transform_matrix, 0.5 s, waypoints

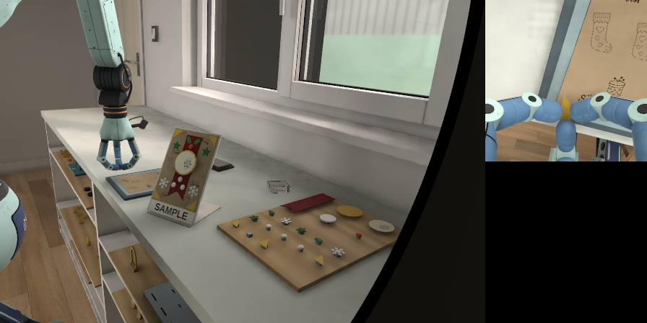R 306 207 37, 0 0 -100, -19 -98 0, 9, tips 0 -13 133, 11 6 133, -10 6 133. Base. Camera 60 -740 373, 55 78 -31, 83 -56 4
matrix: 0.982 -0.191 0.003 0.306 -0.191 -0.982 -0.004 0.207 0.003 0.003 -1.000 0.037; gripper: 0.009; thumb: 0.000 -0.013 0.133; index: 0.011 0.006 0.133; middle: -0.010 0.006 0.133
base: 0.000 0.000 0.000

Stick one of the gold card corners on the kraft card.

matrix: 0.983 -0.182 0.004 0.301 -0.182 -0.983 -0.003 0.209 0.005 0.002 -1.000 0.013; gripper: 0.000; thumb: 0.000 -0.011 0.132; index: 0.008 0.004 0.131; middle: -0.008 0.005 0.131
